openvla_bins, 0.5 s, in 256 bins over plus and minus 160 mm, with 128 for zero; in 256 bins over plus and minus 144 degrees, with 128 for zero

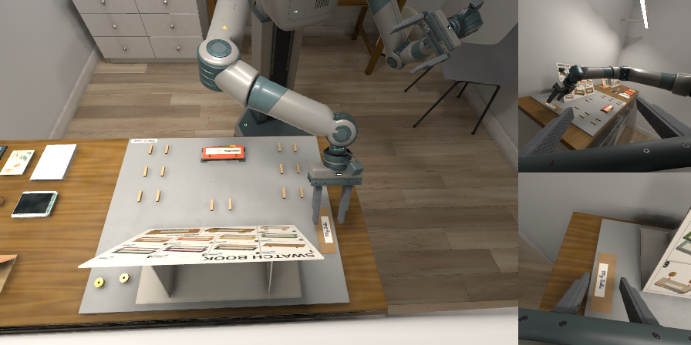R 195 130 702, 0 90 44, -100 3 -4, 61. L 440 -372 747, -88 43 -20, -45 -89 7, 128. Base. Camera 722, 2 -52 -86

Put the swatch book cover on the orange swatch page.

127 155 143 128 128 128 122 128 128 128 128 128 128 255 128 128 128
